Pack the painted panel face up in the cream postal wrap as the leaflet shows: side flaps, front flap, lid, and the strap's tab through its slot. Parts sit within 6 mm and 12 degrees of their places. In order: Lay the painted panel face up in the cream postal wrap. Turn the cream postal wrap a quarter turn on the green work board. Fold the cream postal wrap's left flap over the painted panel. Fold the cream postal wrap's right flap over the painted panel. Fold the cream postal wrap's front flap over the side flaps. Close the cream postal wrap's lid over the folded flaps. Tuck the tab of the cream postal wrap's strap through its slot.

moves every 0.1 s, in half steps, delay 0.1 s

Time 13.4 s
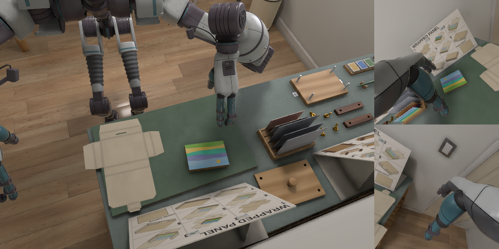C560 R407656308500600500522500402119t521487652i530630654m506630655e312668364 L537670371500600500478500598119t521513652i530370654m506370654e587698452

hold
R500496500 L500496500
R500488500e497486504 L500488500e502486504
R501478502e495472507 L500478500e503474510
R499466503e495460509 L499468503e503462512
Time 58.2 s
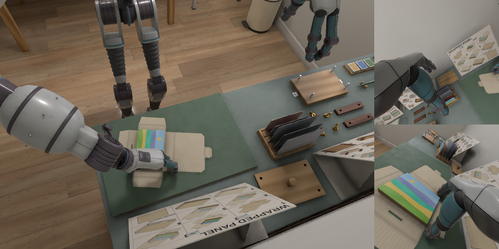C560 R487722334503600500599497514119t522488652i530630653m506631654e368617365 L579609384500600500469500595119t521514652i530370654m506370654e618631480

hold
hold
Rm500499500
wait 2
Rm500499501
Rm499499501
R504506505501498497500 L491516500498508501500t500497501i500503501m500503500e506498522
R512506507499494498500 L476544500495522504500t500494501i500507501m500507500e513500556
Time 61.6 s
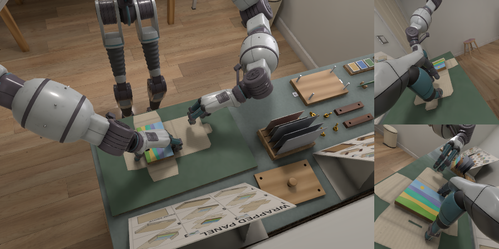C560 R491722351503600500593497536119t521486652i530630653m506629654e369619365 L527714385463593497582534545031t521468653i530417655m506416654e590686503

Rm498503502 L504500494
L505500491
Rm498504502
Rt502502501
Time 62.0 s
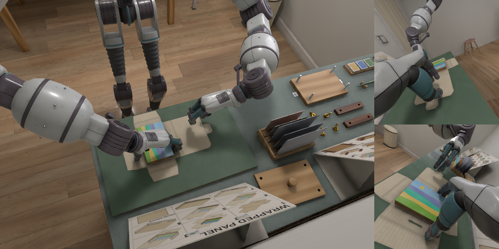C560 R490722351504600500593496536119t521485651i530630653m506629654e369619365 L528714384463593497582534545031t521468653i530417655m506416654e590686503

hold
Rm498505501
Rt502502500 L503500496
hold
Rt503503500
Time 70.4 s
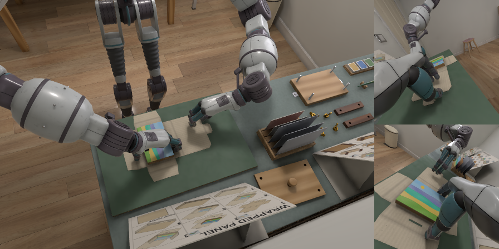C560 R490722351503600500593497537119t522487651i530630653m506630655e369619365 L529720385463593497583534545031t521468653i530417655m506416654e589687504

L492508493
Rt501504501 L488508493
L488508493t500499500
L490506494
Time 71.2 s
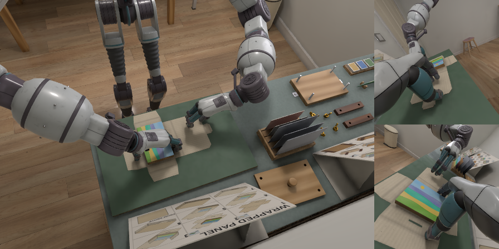C560 R490722351503600500593497536119t522486651i530630653m506630654e369619365 L526718384464593497583534545037t520474654i530417655m506416654e588687502

Rm498501501 L495472494t501491499
L490466494t502489499
L485462492t502488498
L479460488t502486498
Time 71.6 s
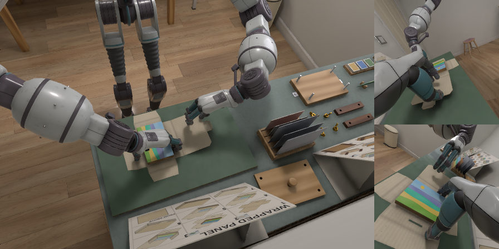C560 R490722351503600500593497536119t522486651i530630653m506630654e369619365 L525711384464593497583533545038t520475655i530417655m506416654e590686501

L474458488t502485497
Rt502505501m498502501 L471462485t502483497
L465466483t502482496
L463472482t503481496
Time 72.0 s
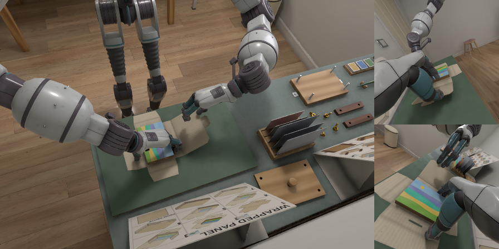C560 R490722351503600500593497537119t521487651i530630653m506630654e369619365 L520702382465594497583533545037t521474654i530417655m506416654e591684496

L460478481t502481496
L457486480t502482496
L463490482t501486497
L496492495t500492498
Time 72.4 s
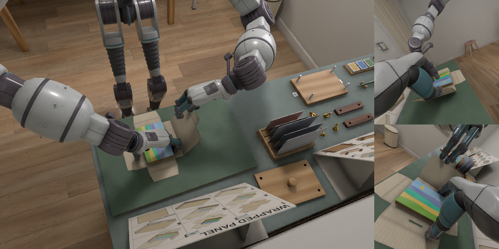C560 R490722351503600500593497536119t521487651i530630653m505630654e369619365 L513695379464593498583533545019t523456650i530417655m506416654e589685491

Rm499502502 L531486510500498504500t499500501
L543480521499490503500t499504502
Rm499501502 L532482534501480502500t499510503
L503492543502462499500t499511502
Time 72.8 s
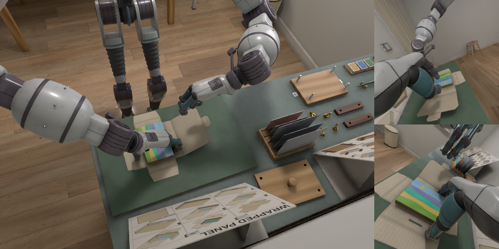C560 R490722351503600500593497536119t522488651i530630653m506631655e369619365 L519692384464593495579534551022t522458652i530417655m506416654e593682499

L477500549504444498500t499509501
Rm498501501 L461504552502438499500e491512606
L457506549499440498500e465532594
L451512537499442498500e430562571
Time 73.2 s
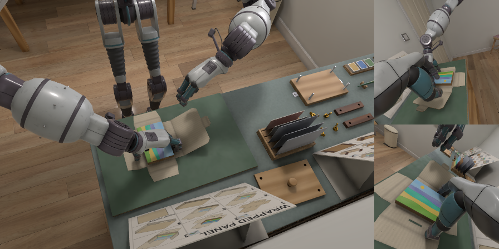C560 R490722351503600500593497536119t522488651i530630653m506631655e369619365 L513692394470594483552531579030t521467653i530417655m506416654e592684520

L447518519500442500500e392588547
L441526506500442500500
L439528494501444497500e357594511
Rm499500501 L436532486501446497500e375574493
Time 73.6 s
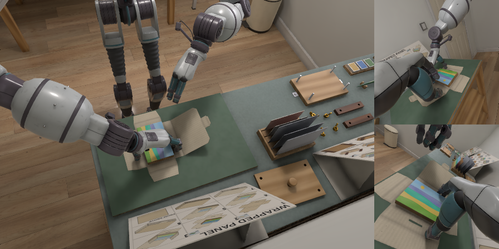C560 R490722351503600500593497536119t522488651i530630653m506631655e369619365 L501696397479594473516531594031t521467653i530417655m506416654e566703527

L434534483499446498500e389560480
L432536484500444500500e390554473
L437540484499448498500e387546476
L446550484499456498500e382536494
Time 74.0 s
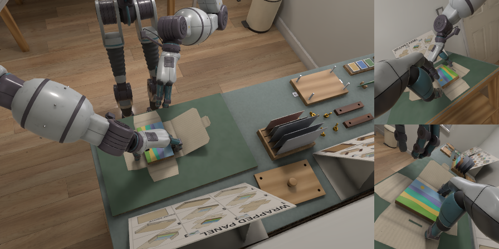C560 R490722351503600500593497536119t522488651i530630653m506631654e369619365 L488703394491594466479531593031t521467653i530417655m506416654e543714523

Rm498500501 L463560487501470497500e407524514
L481560489501486497500e454508520
L495548494e491500518
L502526495500500500500e503498510
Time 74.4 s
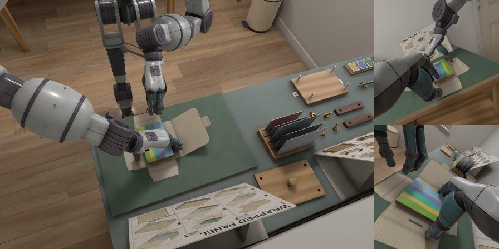C560 R490722351503600500593497537119t522488651i530630653m506631654e369619365 L483714392497594466467531589031t521467653i530417655m506416654e531717526

Le502500504
L501502497
hold
hold
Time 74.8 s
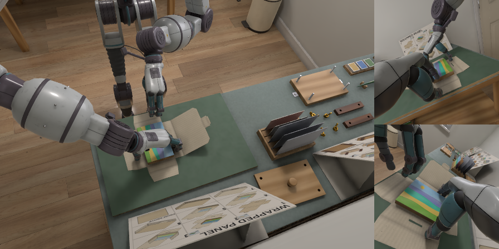C560 R490722351503600500593497537119t522488651i530630653m506631654e369619365 L483715392496594465467531589031t521467653i530417655m506416654e532717527

Rm499499501
hold
hold
hold
Rm499499502
hold
hold
hold
Rt502503501
hold
hold
Rt502504501m499499502
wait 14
Rm499498501
Rt502503501
hold
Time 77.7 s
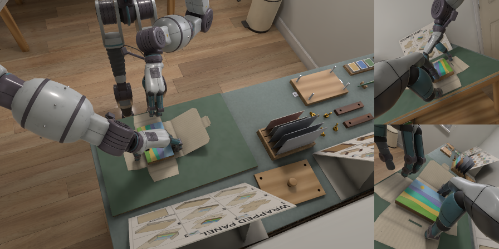C560 R491722351503600500593497536119t522488651i530630653m506630654e369619365 L483715392496594466467531589031t521467653i530417655m506416654e532717527

hold
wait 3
R498532501 L503514496
L504524494
Rm498499502 L505524493
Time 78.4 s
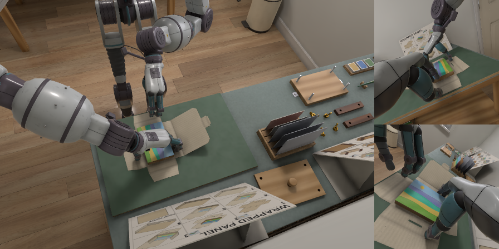C560 R491722351503600500593497536119t522487651i530630653m506630654e370619365 L484717392496594466467531589031t521467653i530417655m506416654e532717528

L505518493
L504514494
Rt502504501 L503512492
L504506489
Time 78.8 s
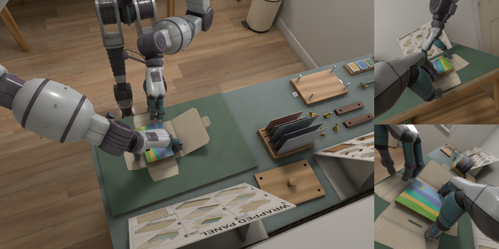C560 R491722351503600500593497537119t522487651i530630653m506630654e369619365 L484720391496594466467531589031t521467653i530417655m506416654e532717528

Rm499500502 L505506487
L507506486
Rt503504501 L507506486t501500501
R498534501 L506506484t501498500
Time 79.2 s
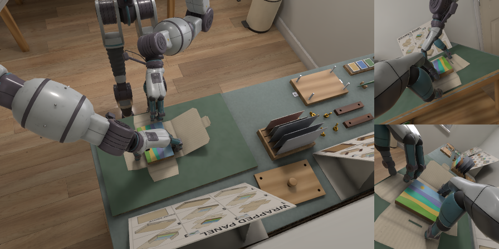C560 R491722351503600500593497537119t522487651i530630653m506630655e369619365 L484720390496594466467531589033t521470653i530417655m506416654e532717526

L506506484t501496500e506500490
L507502486e506500490
L507496486t501492499e503500492
L507492486t501490499e500500491
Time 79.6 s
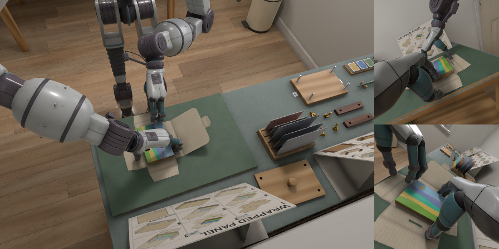C560 R491722351504600499593497537119t522487651i530630653m506630655e369619365 L485719389496594467467530589038t521475654i530417655m506416654e533717524

Rm499500501 L507488486t501488498e502500490
R498534501 L508488485t502485498e503502488
L509488482t502483497e502502486
L508488480t502481497e501500484
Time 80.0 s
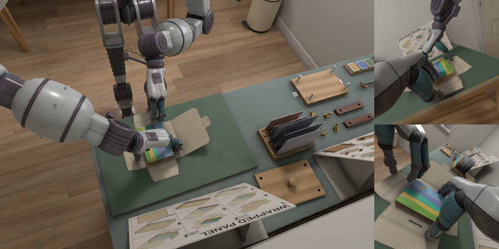C560 R491722351503600499593497537119t522487651i530630653m506630654e369619365 L485716388496594467467530589041t521477655i530417655m506416654e533717522

L509488478t502478496
L510492475t502476496
Rt504503500m500500501 L510496475t502475495
L511500472t502475495
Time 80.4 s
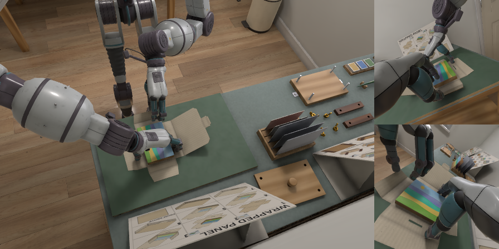C560 R491722351503600499593497537119t522488651i530630653m505630654e370619365 L486712386496594467467530590037t521474654i530417655m506416654e533717518

L509504473t502481495
L500494500t501493498
Rt503504501 L491490528t501500500
Rm498499502 L486504540t499511503
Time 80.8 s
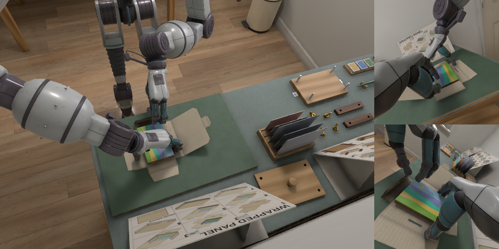C560 R491722350503600500593497537119t524487650i530630653m507631654e370619365 L487711385496594466467531589014t523451649i530417655m506416654e532718519

L487520537t498515504e498496543
L492530524t498513503e504496536
Rt503504501m499499502 L495534513e504496527
L499530503e502496519
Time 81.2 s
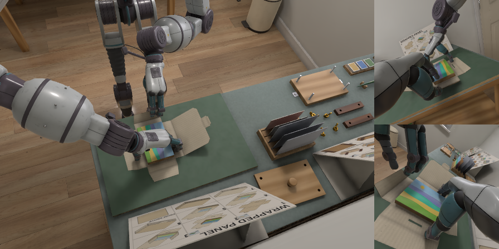C560 R491722351503600499593497537119t523487650i530630653m506631654e369619365 L484715392496594465467532589029t521465653i530417655m506416654e532717527

L501526497t500502500e503496510
Rt502504501
L503506496
hold
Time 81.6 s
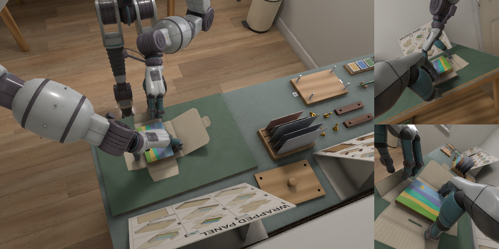C560 R491722351503600500593497537119t523487651i530630653m506631654e369619365 L484719392496594466467531589031t521468653i530417655m506416654e533716528

hold
hold
Rm498499502
L503504496
L501506497
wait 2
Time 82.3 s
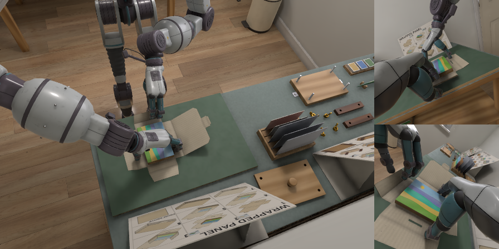C560 R491722351503600500593497537119t523487651i530630653m506631655e369619365 L484719392496594466467531589031t521468653i530417655m506416654e533716529

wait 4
Rt502504501
hold
Rm499498502
hold
hold
Rt501504501
hold
L502502495
Rm499499501 L505500482493500499500
L506498471487500495500
L511488464487500495500
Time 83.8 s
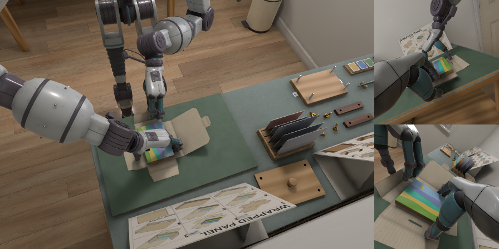C560 R491722351503600500593497536119t523487651i530630653m506630654e370619365 L484719389498592461468536587031t521468653i530417655m506416654e533716528

L515478462489500496500
L518474458e509502463
L517476456e509504454
L517476456t501498500e508504452
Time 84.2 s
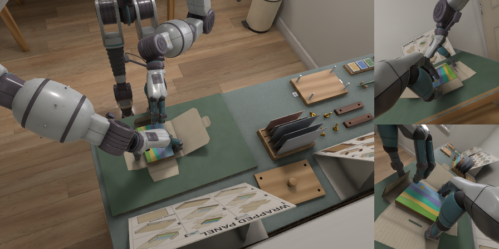C560 R491722351503600499593497536119t522487651i530630653m506631654e370619365 L487713381500590457468541585033t521470653i530417655m506416654e534717521

Rm499498502 L514482460t501497500e504502458
L511492472e503500474
L505500487t500497500
hold
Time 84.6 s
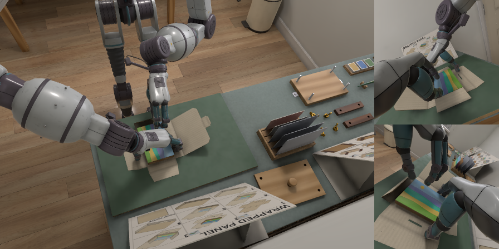C560 R491722351503600500593497536119t523487651i530630653m506631654e370619365 L489710376499590457468541586030t522467653i530417655m506416654e535717515

L501502497t499500500
Lt500501500
hold
hold
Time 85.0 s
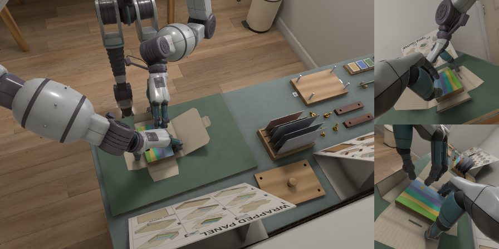C560 R491722351503600500593497536119t523487651i530630653m506631654e369619365 L489710376499590457468541585031t521468653i530417655m506416654e535717515

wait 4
Rt501504501
hold
hold
L489500519503500501500
L477498540508500503500
L469502550511500504500
L471506545508500503500e483502524
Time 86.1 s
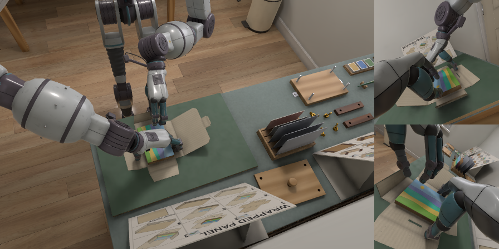C560 R491722351503600500593497536119t522487651i530630653m506630654e369619365 L486710382498591459468538587031t521468653i530417655m506416654e531718519

L481524529510500502500e492500521
L494536512510500502500e498498514
L500542500506500504500e500498513
Rm499497502 L501538497504500503500e503500512
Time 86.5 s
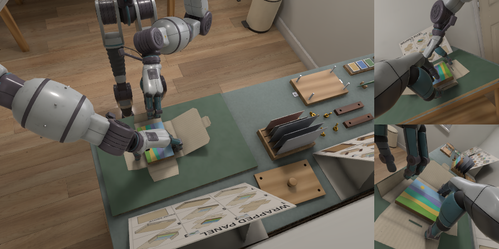C560 R491722351503600500593497536119t523487651i530630653m506631654e370619365 L482715389497594465467532589031t521468653i530417655m506416654e530717523

L503524496
hold
Rt501504501
hold
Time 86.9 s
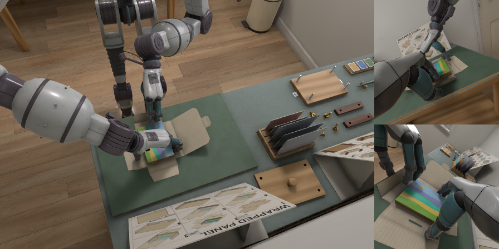C560 R491722351503600500593497536119t522487651i530630653m506630654e369619365 L482719389496594465467531589031t521468653i530417655m506416654e531717524

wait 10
L500504496t500498500i500502500m500501500
Lt500495500i500505500m500504500
Lt500495500
Lt500495500i500505500m500505500
Rt500504501 Lt500495500i500505500m500505500
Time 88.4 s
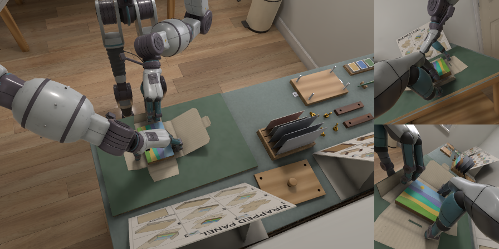C560 R491722351503600500593497536119t522487651i530630653m506630654e369619365 L482719388496594465467531589022t522463653i530421655m506420654e531718524

Lt500496500i500505500
Lt500495500i500505500m500505500
Lt500495500i500505500m500505500
Lt500495500i500505500m500505500
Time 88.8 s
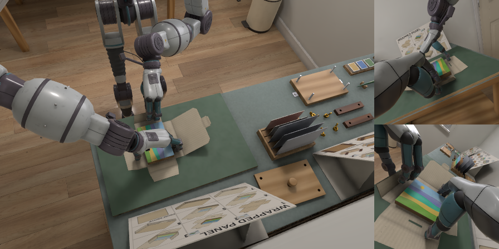C560 R491722351503600500593497536119t522487651i530630653m506630654e369619365 L482719388496594465467531589011t522458653i530427655m506425654e531718524

Lt499495500i500506500m500505500
Lt499495500i500506500m500505500
Lt499500500i500505500m500505500
Lt500499499i500502499m500502500
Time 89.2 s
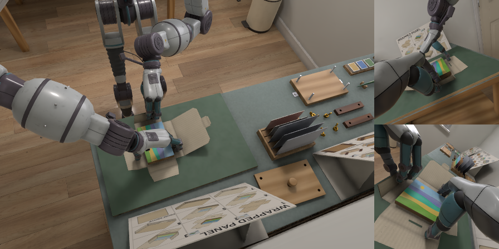C560 R491722351503600500593497536119t522487651i530630653m506630654e369619365 L482719389496594465467531589000t521453654i530433655m506432654e531718524

Lt501487495i500508496m500502498
Lt503475491i499514494m500505497
Lt504470488i499518492m500507496
L501502497i499519492m501508496
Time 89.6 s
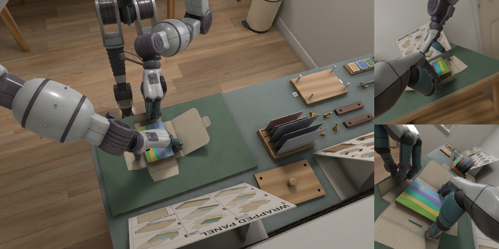C560 R491722351503600500593497536119t522487651i530630653m506630654e369619365 L482719388496594465467531589000t521451653i530434655m506433654e531718524

hold
Li499520491
hold
hold
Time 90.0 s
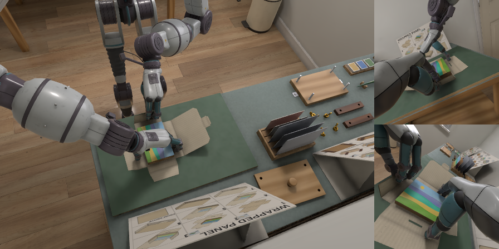C560 R491722351503600500593497536119t522487651i530630653m506630654e369619365 L482719389496594465467532589000t523451653i536435655m507433654e531718524

Rm499498502 L498498496503500501500
L497494493505502502500
L498488487511502504500
L501484484514502507500
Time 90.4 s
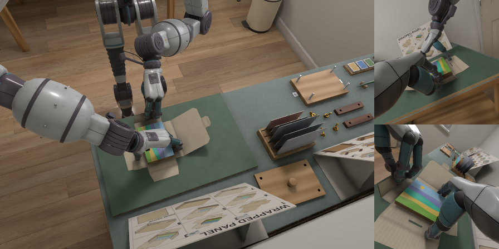C560 R491722351503600500593497536119t522487651i530630653m506630654e369619365 L483718388496594468466529589000t524452653i539436654m507434653e530718521

L504482480517502507500
L504480476519502507500i490519491m500506497
L506482471521502508500e500500425
L507486468522502509500e519494415
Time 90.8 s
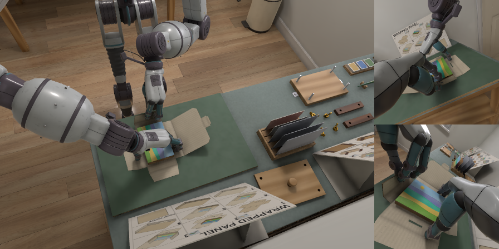C560 R491722351503600500593497536119t522487651i530630653m506630655e369619365 L484714385492597479465517592000t523451653i536436655m507434653e528719509

L510490466521502508500e526490419
L510494471519502507500e518490431
L508496474516502506500e506492448
L506500480512502506500t503472488i494521490e504494463
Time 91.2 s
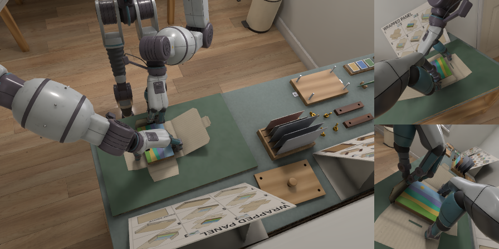C560 R491722351503600500593497536119t522487651i530630653m506630655e369619365 L485713380486599493465502594000t523451653i535435655m506434653e531717495

Rm499498501 L506500484506500504500e514494473
Le520494482
L505500493t506472488i501519492
hold
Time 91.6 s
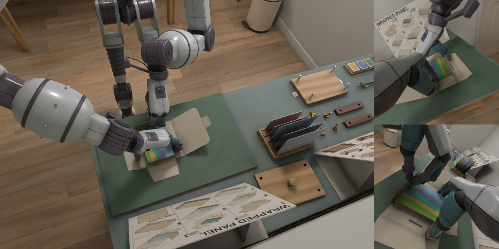C560 R491722351503600500593497536119t522488651i530630653m506631654e370619365 L485713379484599497465497594000t520451653i527435654m506434653e534716492

hold
Li496521490
hold
Rm499497502
hold
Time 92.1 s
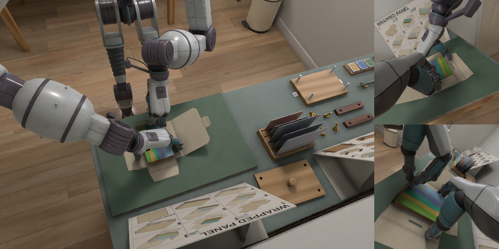C560 R491722351503600500593497536119t522487651i530630653m506631654e370619365 L486713379485599497464497593000t523451653i534435655m507434653e534716492

hold
Li495522489
Rt501504501m499497503
Li496521490
Li501519491
hold
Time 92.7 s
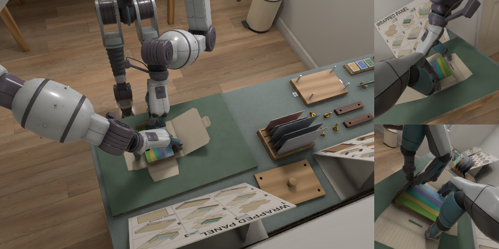C560 R491722351503600500593497536119t522487651i530630653m506630655e369619365 L486713379485599497465497593000t522451653i533435655m506434653e534716492

Li496521490
L501500493
L502502490497502499500
L504504489495500498500i499520491
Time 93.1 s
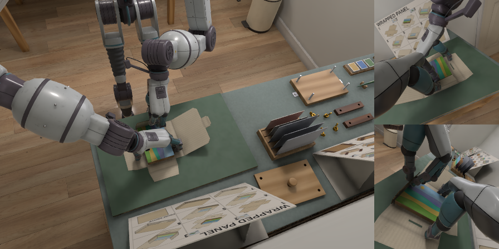C560 R491722351504600500593497536119t522488651i530630653m506630655e369619365 L486713378485599496465498594000t522451653i529435655m506434653e534716492

Rm500497501 L506504488492500497500
L506504488
hold
hold
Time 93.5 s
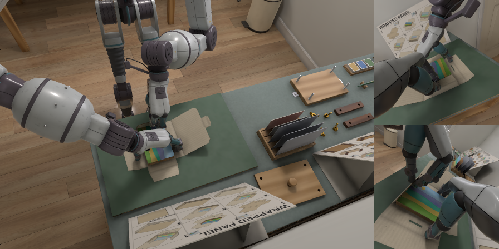C560 R491722351503600500593497536119t522488651i530630653m506631654e370619365 L486713377486599493465502594000t521451653i528434655m506434653e535716493

hold
Rt501504501
hold
hold
Rm499497502
hold
Rt502504500
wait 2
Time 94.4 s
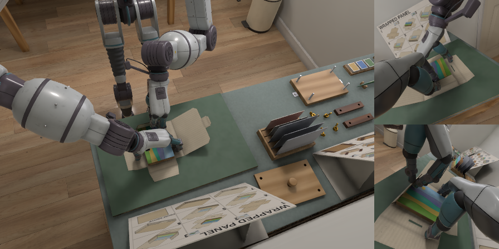C560 R491722351503600499593497536119t522488651i530630653m506631654e369619365 L486713377486599493465502594000t521451653i528434655m506434653e535716493

hold
hold
Rm499496502 L501502502492500497500t504476491i501517493m500505498
L499500507484500494500t502490496i501507497m500502499
Rm499495502 L502498504476500492500t500501500i499500500m500500499
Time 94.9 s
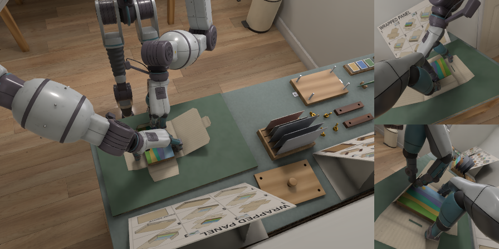C560 R491722351503600500593497536119t523488650i530630653m506631654e369619365 L486713377487599489465506594000t521451653i528434655m506434654e536716496

L505498496471500490500i499500500m500499500
Rm500495502 L506496488470500488500i499499500
L505496487471500490500t500499499m500499500e519496540
L503498488472500491500t500499499i500498499m500498500e517496536
